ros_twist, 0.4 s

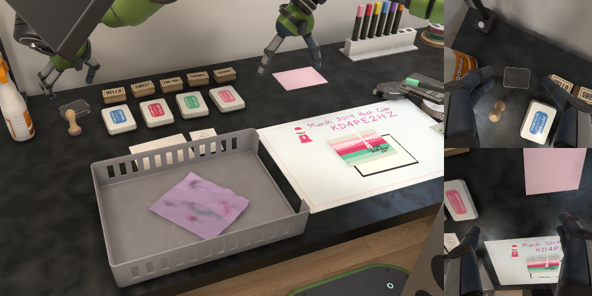R 482 87 99, 2 2 -100, -2 -100 -2, 126, tips 0 -75 146, 12 74 147, -12 74 147. L 607 603 81, 40 17 -90, 34 -94 -3, 80, tips 0 49 145, 12 -48 147, -12 -48 146. Camera -361 566 623, 73 -26 -63, -34 -94 0

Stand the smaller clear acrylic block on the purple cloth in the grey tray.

right_twist: {linear: {x: 0.001, y: 0.000, z: -0.001}, angular: {x: 0.00, y: 0.00, z: 0.00}}
right_gripper: {position: 0.126}
right_thumb: {thumb_x: 0.000, thumb_y: 0.000, thumb_z: 0.000}
right_index: {index_x: 0.000, index_y: 0.000, index_z: 0.000}
right_middle: {middle_x: 0.000, middle_y: 0.000, middle_z: 0.000}
left_twist: {linear: {x: 0.000, y: 0.000, z: -0.081}, angular: {x: 0.00, y: 0.00, z: 0.00}}
left_gripper: {position: 0.081}
left_thumb: {thumb_x: 0.000, thumb_y: 0.000, thumb_z: 0.000}
left_index: {index_x: 0.000, index_y: 0.000, index_z: 0.000}
left_middle: {middle_x: 0.000, middle_y: 0.000, middle_z: 0.000}
